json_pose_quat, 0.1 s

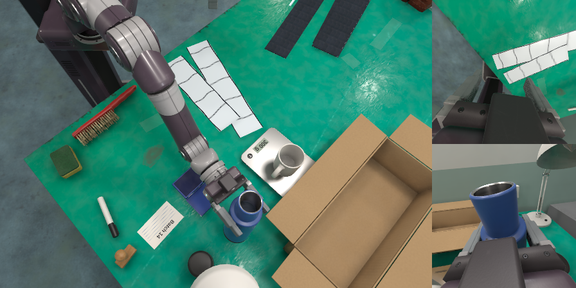R 505 -740 222, 62 -78 -10, -77 -63 11, 77. L 412 -48 271, 0 0 -100, 0 -100 0, 94. Camera 421 -848 908, 0 40 -92, 100 0 0
{"right": {"position": [0.505, -0.740, 0.222], "rotation": [0.323, 0.686, -0.284, 0.587], "gripper": 0.077}, "left": {"position": [0.412, -0.048, 0.271], "rotation": [0.001, -1.000, 0.000, 0.001], "gripper": 0.094}}

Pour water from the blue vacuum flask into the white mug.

{"right": {"position": [0.518, -0.716, 0.221], "rotation": [0.370, 0.701, -0.243, 0.559], "gripper": 0.067}, "left": {"position": [0.411, -0.048, 0.271]}}
